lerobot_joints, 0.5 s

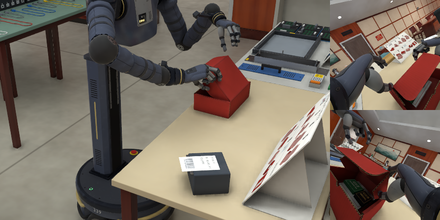R joints 80 54 -124 122 120 42 -41, 485 -72 932, 49 55 -67, 57 38 73, 45, tips 15 17 124, 24 77 125, 7 77 125, -10 40 66, -22 39 59. L joints 7 27 -4 139 44 -64 6, 468 127 1025, 42 -40 -82, -73 39 -56, 56, tips 15 -11 124, 24 -82 126, 7 -82 126, -10 -41 66, -21 -39 60. Torso joints 700. Base. Camera 1098 -1535 1624, -44 77 -46, 87 50 1
{"right_j1.pos": 79.8, "right_j2.pos": 54.2, "right_j3.pos": -124.0, "right_j4.pos": 122.1, "right_j5.pos": 119.8, "right_j6.pos": 42.2, "right_j7.pos": -41.4, "right_grip.pos": 47, "right_thumb_x.pos": 14.9, "right_thumb_y.pos": 17.0, "right_thumb_z.pos": 124.2, "right_index_x.pos": 23.8, "right_index_y.pos": 76.9, "right_index_z.pos": 125.4, "right_middle_x.pos": 6.6, "right_middle_y.pos": 76.9, "right_middle_z.pos": 125.4, "right_ring_x.pos": -9.9, "right_ring_y.pos": 40.4, "right_ring_z.pos": 66.0, "right_little_x.pos": -21.6, "right_little_y.pos": 38.9, "right_little_z.pos": 59.4, "left_j1.pos": 6.7, "left_j2.pos": 27.4, "left_j3.pos": -4.5, "left_j4.pos": 138.7, "left_j5.pos": 43.7, "left_j6.pos": -63.9, "left_j7.pos": 6.5, "left_grip.pos": 59, "left_thumb_x.pos": 15.1, "left_thumb_y.pos": -10.9, "left_thumb_z.pos": 124.3, "left_index_x.pos": 23.8, "left_index_y.pos": -82.2, "left_index_z.pos": 125.9, "left_middle_x.pos": 6.7, "left_middle_y.pos": -82.1, "left_middle_z.pos": 125.6, "left_ring_x.pos": -9.8, "left_ring_y.pos": -40.6, "left_ring_z.pos": 65.7, "left_little_x.pos": -21.2, "left_little_y.pos": -39.0, "left_little_z.pos": 59.6, "t1.pos": 700.4, "forward.pos": 0.0, "left.pos": 0.0, "turn_left.pos": 0.0}

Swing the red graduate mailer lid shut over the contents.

{"right_j1.pos": 79.7, "right_j2.pos": 54.1, "right_j3.pos": -124.0, "right_j4.pos": 122.0, "right_j5.pos": 119.7, "right_j6.pos": 42.1, "right_j7.pos": -41.2, "right_grip.pos": 45, "right_thumb_x.pos": 15.4, "right_thumb_y.pos": 17.1, "right_thumb_z.pos": 124.2, "right_index_x.pos": 23.7, "right_index_y.pos": 74.9, "right_index_z.pos": 124.8, "right_middle_x.pos": 7.4, "right_middle_y.pos": 77.2, "right_middle_z.pos": 125.7, "right_ring_x.pos": -9.9, "right_ring_y.pos": 40.6, "right_ring_z.pos": 65.8, "right_little_x.pos": -21.2, "right_little_y.pos": 39.3, "right_little_z.pos": 59.2, "left_j1.pos": 28.0, "left_j2.pos": 15.5, "left_j3.pos": -28.0, "left_j4.pos": 140.7, "left_j5.pos": 19.2, "left_j6.pos": -101.7, "left_j7.pos": 26.4, "left_grip.pos": 59, "left_thumb_x.pos": 14.8, "left_thumb_y.pos": -10.5, "left_thumb_z.pos": 124.4, "left_index_x.pos": 23.8, "left_index_y.pos": -82.8, "left_index_z.pos": 125.7, "left_middle_x.pos": 6.8, "left_middle_y.pos": -82.2, "left_middle_z.pos": 125.6, "left_ring_x.pos": -9.8, "left_ring_y.pos": -40.5, "left_ring_z.pos": 65.0, "left_little_x.pos": -21.0, "left_little_y.pos": -39.0, "left_little_z.pos": 59.7, "t1.pos": 700.4, "forward.pos": 0.0, "left.pos": -0.1, "turn_left.pos": 0.0}
